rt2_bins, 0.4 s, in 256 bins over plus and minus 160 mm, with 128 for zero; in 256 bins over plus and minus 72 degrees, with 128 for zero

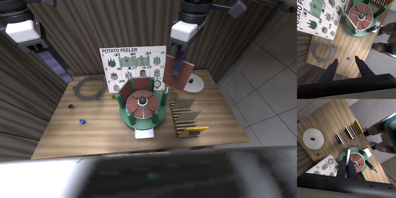R 442 -130 339, -1 0 -100, -78 63 0, 7. L 451 293 345, 0 0 -100, -86 -51 0, 70. Base. Head -3 56. Camera 141 -4 600, 56 -3 -83, -5 -100 0

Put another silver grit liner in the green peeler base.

0 160 156 128 128 128 105 255 128 128 128 128 128 128 116 128 128 128 128 128
